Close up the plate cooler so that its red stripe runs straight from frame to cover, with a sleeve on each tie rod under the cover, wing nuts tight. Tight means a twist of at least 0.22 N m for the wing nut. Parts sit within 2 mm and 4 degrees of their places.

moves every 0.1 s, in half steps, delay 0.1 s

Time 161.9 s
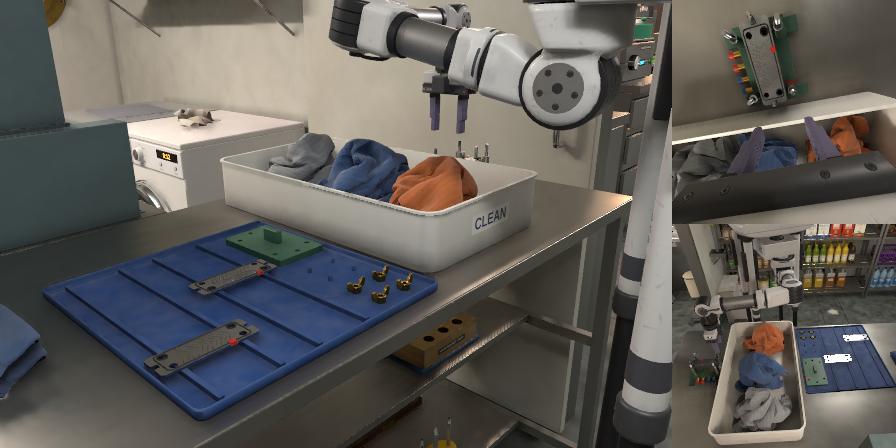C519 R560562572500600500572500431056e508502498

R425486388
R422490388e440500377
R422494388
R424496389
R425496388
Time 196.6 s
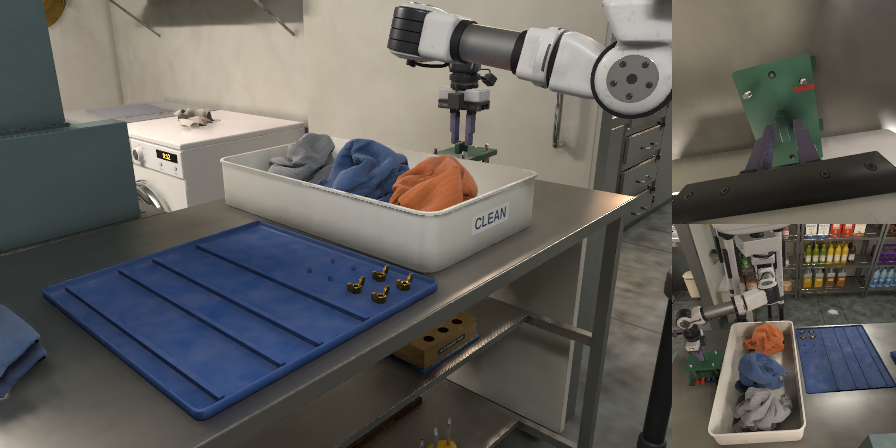C519 R574572592500600501573501432026e535506510

R450452396500440500500
R443474382498428499500
R443488377498422499500
R441490375498420499500
R441492375498420499500e462498370
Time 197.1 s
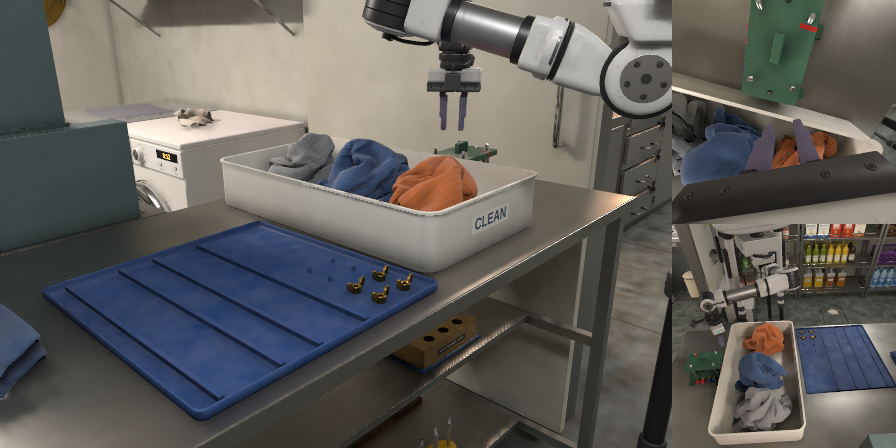C519 R562561566500600501597501477027e523495484

R441492375498420499500e467514366
R441494375498420499500e482502361
R441492375498420499500e500482355
R444492375498420499500e509492355
R443492377498420499500e513518356
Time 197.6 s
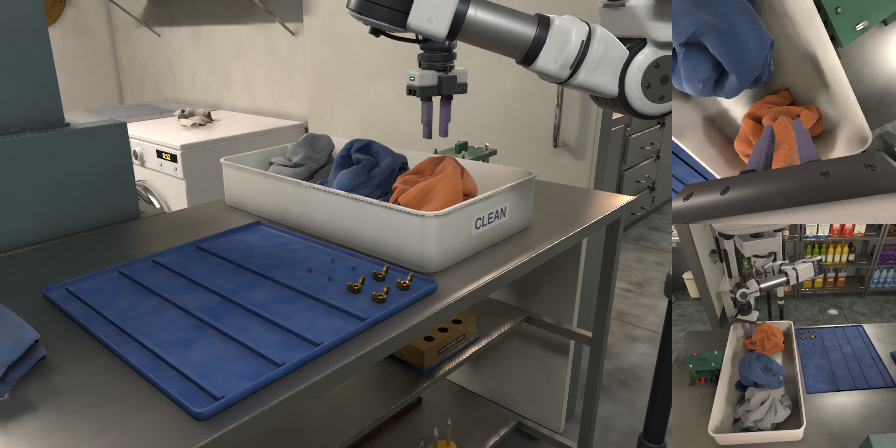C519 R547559534500600501589500546027e518493448

R440496377498420499500e528518358
R440500377500420500500e545508359
R443508377499420502500
R444520378497420500500
R443538382498420499500
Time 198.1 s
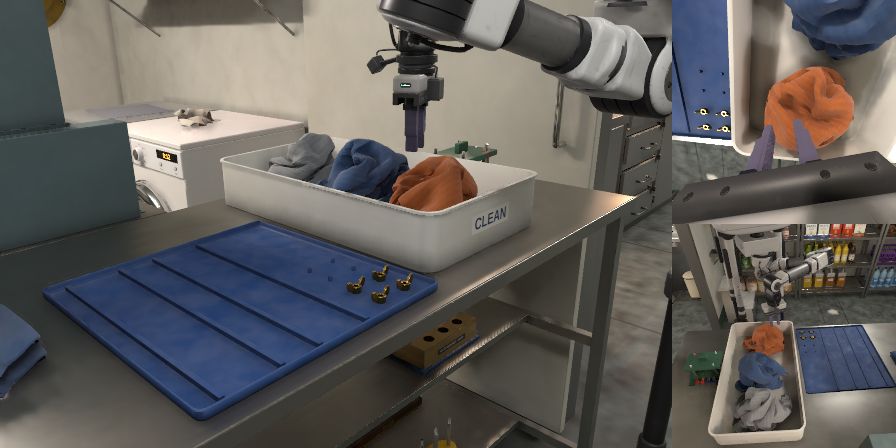C519 R533558502500600501537499593027e527495411

R446550388500420500500
R449564393500422500500
R453574401500422500500
R460590418500422500500e540538450
R470600440499426502500
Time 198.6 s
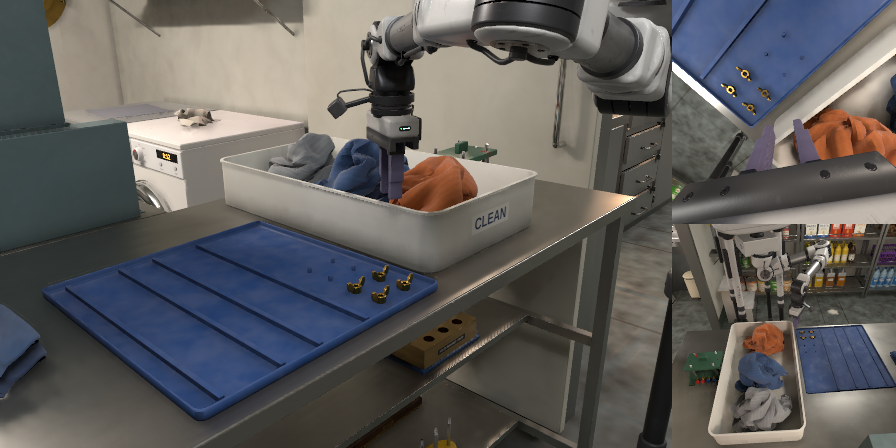C519 R519572473500600501466499594027e545499387

R483590467499442502500
R493568486500460500500
R500536497500478500500
R500512500
hold
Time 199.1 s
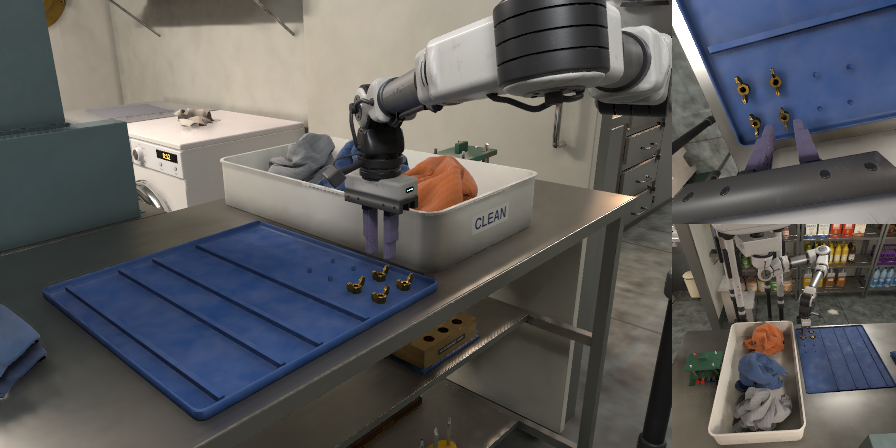C519 R516592465500600501428500569026e547508383

hold
R499532502500506500500
R499560502500510500500
R499554502
R500528500
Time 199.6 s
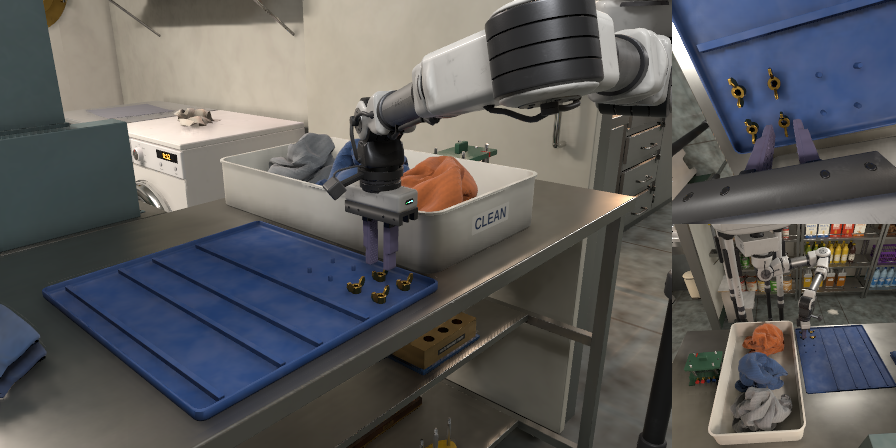C519 R515598465500600500430500571026e545511384

R501510498
hold
hold
R500500500500500500481
hold
hold
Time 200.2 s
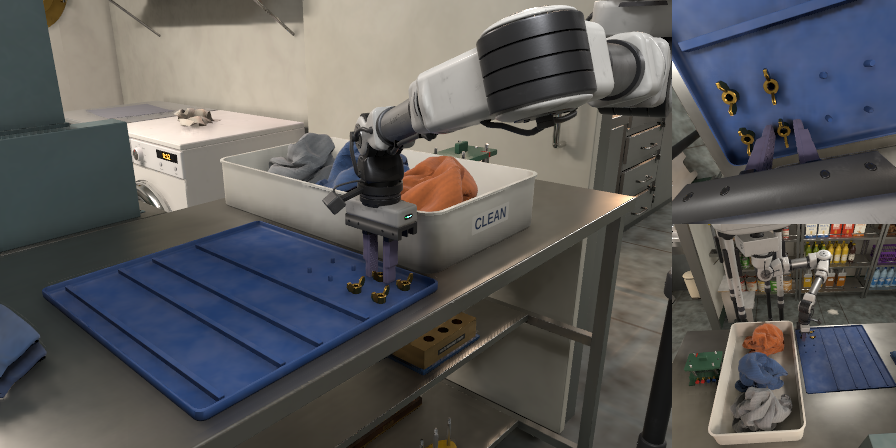C519 R515602465500600500431500572026e544513384

hold
hold
hold
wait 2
R500468500
R500432503
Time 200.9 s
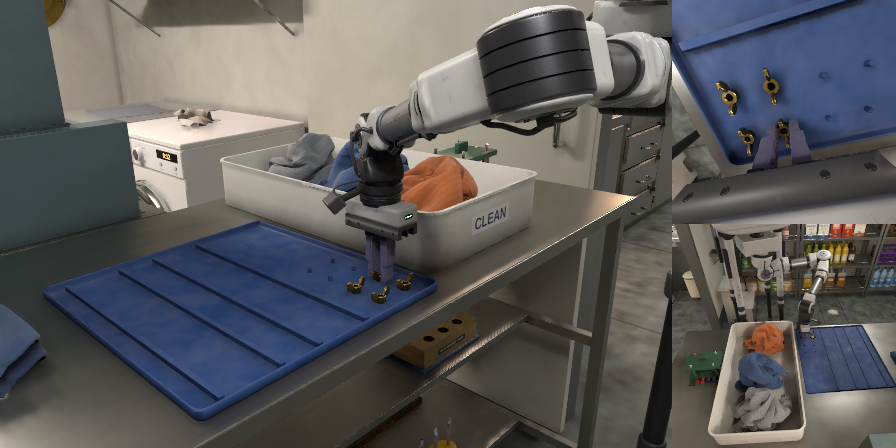C519 R515601465500600500431500572016e544513384

R505398512
R513384527
R526388556
R537404582
R546422600
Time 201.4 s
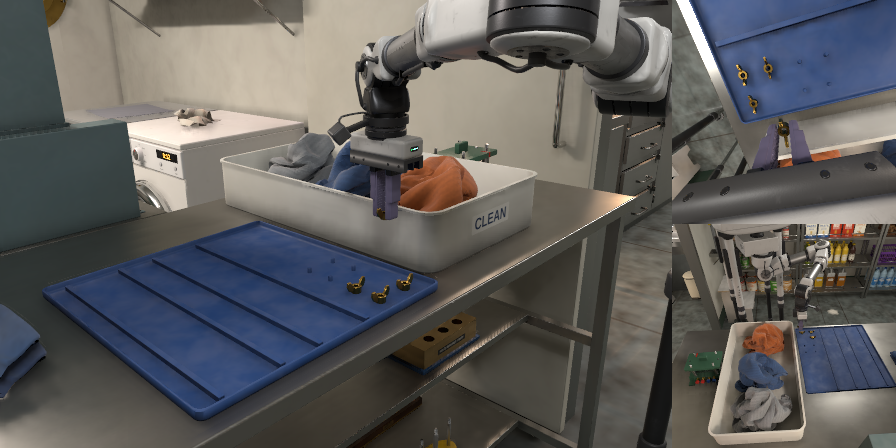C519 R519575473500600500431499572016e546499386

R546432609e438472584
R550442614e428502593
R550452617e430502606
R553468619e441486618
R555480624e450476631
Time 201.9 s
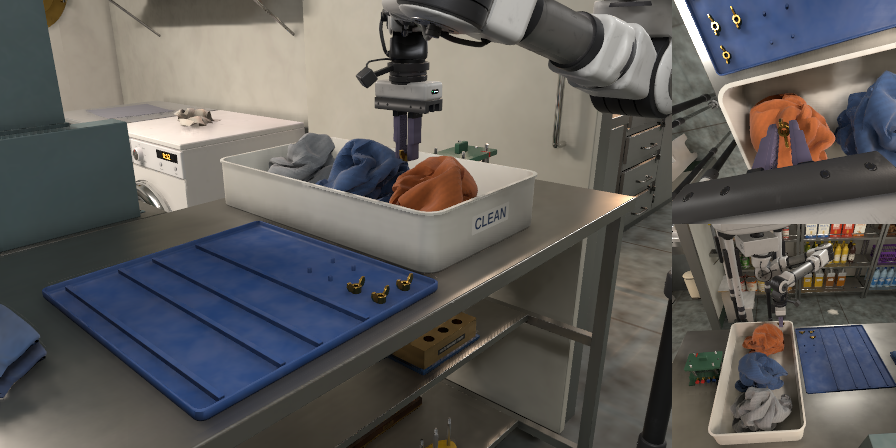C519 R531559502500600500431500572016e529494408

R556494625500502500500e459482639
R555502626e470488643
R553506625e481494642
R553506625e492498641
R556510625e502504639
